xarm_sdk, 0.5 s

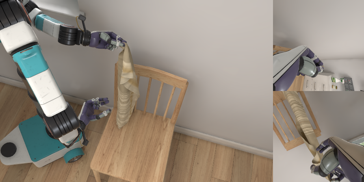R 237 -342 937, 95 -17 27, 26 90 -35, 50, tips 15 15 122, 24 80 123, 7 81 123, -9 31 78, -18 32 70. L 374 -241 1190, 52 -85 7, -73 -39 56, 0, tips 17 -40 123, 23 -52 120, 8 -49 124, -8 -28 64, -17 -31 56. Camera 41 -901 2142, 26 41 -88, 88 -48 3
right.set_servo_cartesian([236.8, -342.0, 937.0, -52.2, 64.0, -65.5])
right.set_gripper_position(460)
right.move_thumb(15.0, 14.9, 122.0)
right.move_index(24.0, 79.9, 122.6)
right.move_middle(6.7, 80.7, 122.8)
right.move_ring(-8.5, 31.0, 78.2)
right.move_little(-18.2, 32.4, 70.2)
left.set_servo_cartesian([373.8, -240.6, 1190.3, 82.4, -55.9, 37.4])
left.set_gripper_position(0)
left.move_thumb(16.6, -40.2, 123.3)
left.move_index(22.9, -51.9, 120.3)
left.move_middle(7.7, -48.6, 123.6)
left.move_ring(-8.0, -28.4, 64.3)
left.move_little(-17.1, -31.3, 56.1)

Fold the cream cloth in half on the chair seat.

right.set_servo_cartesian([247.8, -273.8, 875.9, -50.5, 77.2, -71.1])
right.set_gripper_position(459)
right.move_thumb(14.6, 14.8, 121.3)
right.move_ring(-8.6, 30.7, 77.0)
right.move_little(-17.8, 32.9, 70.4)
left.set_servo_cartesian([373.8, -240.6, 1190.4, 82.3, -55.9, 37.5])
left.move_thumb(17.9, -61.9, 113.4)
left.move_index(21.1, -43.9, 117.3)
left.move_middle(4.3, -37.5, 117.6)
left.move_ring(-8.2, -28.4, 63.7)
left.move_little(-16.8, -31.4, 56.7)
